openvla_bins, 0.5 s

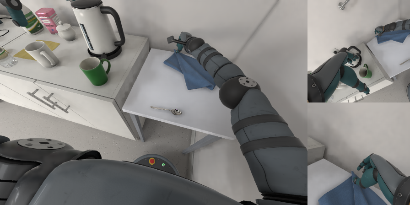R 136 -313 627, -17 5 98, 17 -98 8, 13, tips 15 27 124, 15 67 126, 6 43 74, -10 40 66, -22 39 60. L -192 -179 197, 0 52 86, -27 82 -50, 96, tips 15 12 123, 21 -106 124, 4 -106 125, -13 -107 122, -28 -104 102. Camera 434, 0 -52 -86

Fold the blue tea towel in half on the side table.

135 154 82 78 163 162 79 128 119 128 128 137 128 128 128 128 128 128 128 128 128 128 128 128 128 128 128 128 255 128 128 128 128 128 128 128 128 128 128 128 128 128 128 128
